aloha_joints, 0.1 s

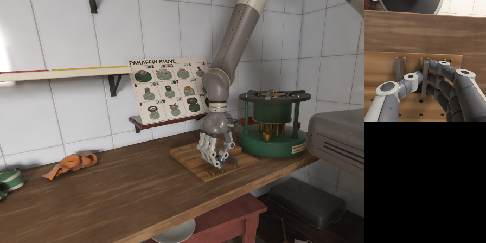R joints -29 33 11 122 -18 29 -70, 406 288 38, -1 3 -100, -34 94 3, 5, tips 0 -16 176, 30 13 178, 0 12 178, -30 12 178. Torso joints 804. Base. Camera -228 487 355, 96 -12 -25, -14 -99 -6
[-0.502, 0.584, 0.198, 2.126, -0.314, 0.506, -1.216, 0.03, 0.000, -0.016, 0.176, 0.030, 0.013, 0.178, 0.000, 0.012, 0.178, -0.030, 0.012, 0.178, 0.804, 0.000, 0.000, 0.000]

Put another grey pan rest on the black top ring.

[-0.497, 0.572, 0.203, 2.128, -0.314, 0.518, -1.222, 0.00, 0.000, -0.002, 0.169, 0.030, 0.007, 0.175, 0.000, 0.004, 0.175, -0.030, 0.004, 0.176, 0.804, 0.000, 0.000, 0.000]
